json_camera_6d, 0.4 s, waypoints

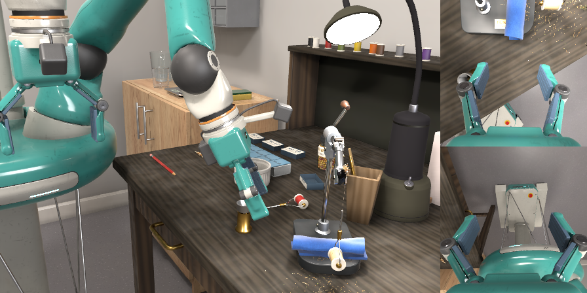R -210 -1 527, -1 95 32, -87 15 -48, 96. L 63 87 667, 43 87 25, -9 32 -94, 70. Camera 401, 1 -95 -32
{"right": {"position": [-0.210, -0.001, 0.527], "rotation": [0.501, 0.279, -0.819, -0.866, 0.153, -0.477], "gripper": 0.096}, "left": {"position": [0.063, 0.087, 0.667], "rotation": [0.899, -0.384, -0.211, -0.086, 0.317, -0.944], "gripper": 0.070}}

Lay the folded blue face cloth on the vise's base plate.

{"done": true}
